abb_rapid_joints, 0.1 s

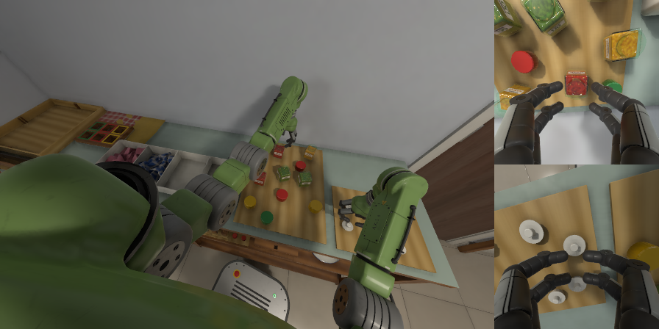R joints 5 -26 84 57 115 153 21, 463 -228 51, 0 0 -100, 0 100 0, 18, tips 18 -18 130, 18 16 130, -18 16 130, -18 -16 130. L joints -7 51 18 43 121 146 43, 678 129 113, 1 1 -100, -9 100 1, 41, tips 18 29 147, 18 -29 147, -18 -29 147, -18 29 147. Torso joints 670. Base. Head 26 53. Camera 102 32 669, 54 26 -80, 43 -90 0
T_ROB_R: MoveAbsJ [4.6,-25.6,83.8,57.0,115.3,153.4,20.8], vmax, fine, tool0;
T_ROB_R: g_MoveTo 18.3;
T_ROB_R: Set_thumb [18.4,-18.4,130.4];
T_ROB_R: Set_index [18.4,15.9,130.0];
T_ROB_R: Set_middle [-18.4,15.9,130.0];
T_ROB_R: Set_ring [-18.4,-16.0,130.1];
T_ROB_L: MoveAbsJ [-6.8,51.0,18.0,43.2,120.7,145.9,43.2], vmax, fine, tool0;
T_ROB_L: g_MoveTo 41.3;
T_ROB_L: Set_thumb [18.4,28.7,146.8];
T_ROB_L: Set_index [18.4,-28.6,146.7];
T_ROB_L: Set_middle [-18.4,-28.6,146.7];
T_ROB_L: Set_ring [-18.4,28.6,146.7];
Set_torso [670.4];
Set_base [0.0,0.0,0.0];
Set_head [25.7,52.6];

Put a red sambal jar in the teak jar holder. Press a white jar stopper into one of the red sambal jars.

T_ROB_R: MoveAbsJ [4.6,-25.7,83.7,57.0,115.3,153.4,20.8], vmax, fine, tool0;
T_ROB_R: g_MoveTo 20.6;
T_ROB_R: Set_thumb [18.4,-17.9,130.2];
T_ROB_R: Set_index [18.4,18.5,130.8];
T_ROB_R: Set_middle [-18.4,18.5,130.8];
T_ROB_R: Set_ring [-18.4,-18.5,130.9];
T_ROB_L: MoveAbsJ [-6.8,51.1,17.9,43.2,120.9,145.8,43.4], vmax, fine, tool0;
T_ROB_L: g_MoveTo 41.7;
T_ROB_L: Set_thumb [18.4,29.1,146.0];
T_ROB_L: Set_index [18.4,-29.5,146.5];
T_ROB_L: Set_middle [-18.4,-29.4,146.5];
T_ROB_L: Set_ring [-18.4,28.5,146.5];
Set_base [-0.1,-0.1,0.0];
